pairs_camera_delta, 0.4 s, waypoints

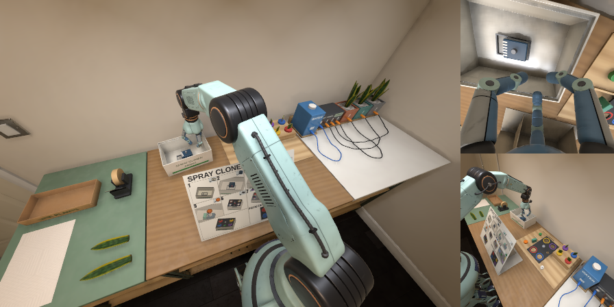R -179 -59 805, -5 64 77, 99 -5 10, 35, tips 0 -26 146, 22 13 146, -22 13 146. Base. Head -18 50. Camera 709, 0 -64 -77

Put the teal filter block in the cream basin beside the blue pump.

position x=+152 y=-8 z=-1 rotation rx=-1.0 ry=-3.6 rz=+4.1 grip=+1 thumb thumb_x=+0 thumb_y=+0 thumb_z=+0 index index_x=+1 index_y=+1 index_z=+0 middle middle_x=-1 middle_y=+1 middle_z=+0 | base forward=+0 left=+0 turn_left=+0.0 | head pan=+0.1 tilt=+0.0
